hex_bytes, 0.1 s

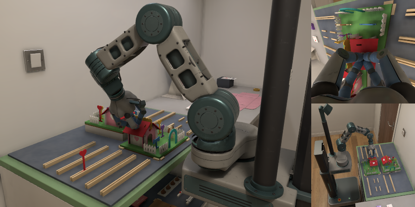R -83 347 946, 31 82 48, -91 40 -9, 6, tips 0 -12 154, 12 0 156, 0 13 155, -12 0 156. Base. Camera 470, 0 27 96, 100 0 0

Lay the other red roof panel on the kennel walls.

7F880181281A7CF80AFFF800800800800800800800800800800800800800800800
